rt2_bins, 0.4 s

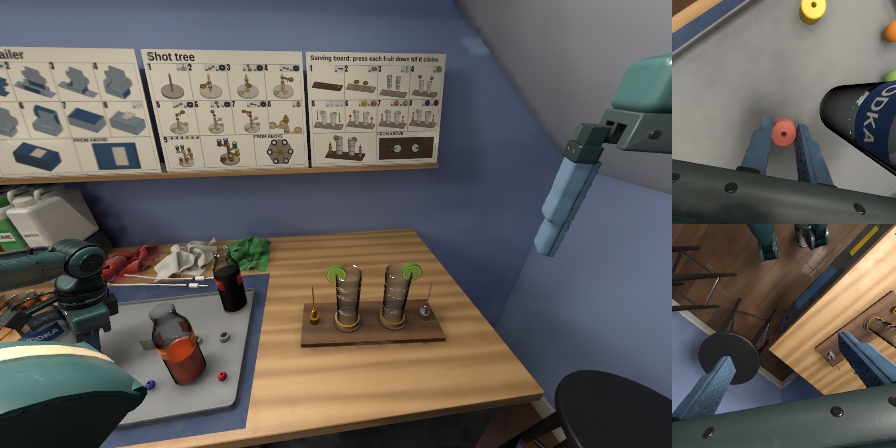R 337 -101 406, 0 0 -100, 0 100 0, 110. L 181 621 45, -25 5 -97, 20 98 0, 24. Base. Head 26 29. Camera 111 39 511, 79 38 -48, 43 -90 0

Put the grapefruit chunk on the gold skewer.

0 128 128 128 128 128 128 0 128 128 133 128 128 128 222 128 128 128 128 128
